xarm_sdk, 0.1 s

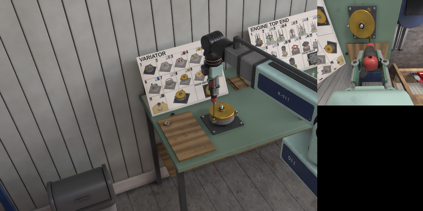R 175 -565 219, 0 0 -100, -1 100 0, 31. Base. Camera 714 546 1120, -20 -76 -62, -94 33 -11
arm.set_servo_cartesian([175.4, -564.9, 219.2, -180.0, 0.1, -179.2])
arm.set_gripper_position(278)
base.move(0.0, 0.0, 0.0)

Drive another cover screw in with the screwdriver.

arm.set_servo_cartesian([177.5, -565.7, 216.2, -180.0, 0.1, -217.7])
arm.set_gripper_position(200)
base.move(-0.1, 0.0, 0.0)
